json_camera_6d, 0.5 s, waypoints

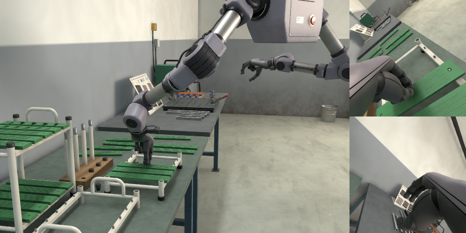R 397 -224 1993, -49 68 55, -67 -70 25, 43, tips 15 18 124, 23 76 125, 5 76 125, -11 40 66, -27 38 59. L -109 177 1433, -1 99 17, -21 16 -96, 0, tips 15 -44 124, 21 -51 125, 5 -47 124, -11 -40 65, -27 -38 58. Base. Camera 556, 0 -98 -21
{"right": {"position": [0.397, -0.224, 1.993], "rotation": [-0.554, 0.244, -0.796, -0.672, -0.695, 0.255], "gripper": 0.043, "thumb": [0.015, 0.018, 0.124], "index": [0.023, 0.076, 0.125], "middle": [0.005, 0.076, 0.125], "ring": [-0.011, 0.040, 0.066], "little": [-0.027, 0.038, 0.059]}, "left": {"position": [-0.109, 0.177, 1.433], "rotation": [0.978, 0.045, -0.204, -0.208, 0.162, -0.965], "gripper": 0.000, "thumb": [0.015, -0.044, 0.124], "index": [0.021, -0.051, 0.125], "middle": [0.005, -0.047, 0.124], "ring": [-0.011, -0.040, 0.065], "little": [-0.027, -0.038, 0.058]}, "base": [0.000, 0.000, 0.000]}

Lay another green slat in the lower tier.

{"right": {"position": [0.397, -0.225, 1.993], "rotation": [-0.554, 0.244, -0.796, -0.672, -0.695, 0.255], "gripper": 0.043, "thumb": [0.015, 0.018, 0.124], "index": [0.023, 0.077, 0.125], "middle": [0.005, 0.076, 0.126], "ring": [-0.011, 0.040, 0.066], "little": [-0.027, 0.037, 0.060]}, "left": {"position": [-0.110, 0.164, 1.430], "rotation": [0.978, 0.050, -0.203, -0.208, 0.162, -0.964], "gripper": 0.000, "thumb": [0.019, -0.072, 0.108], "index": [0.020, -0.033, 0.117], "middle": [0.005, -0.036, 0.117], "ring": [-0.011, -0.040, 0.059], "little": [-0.027, -0.038, 0.055]}, "base": [0.000, 0.000, 0.000]}
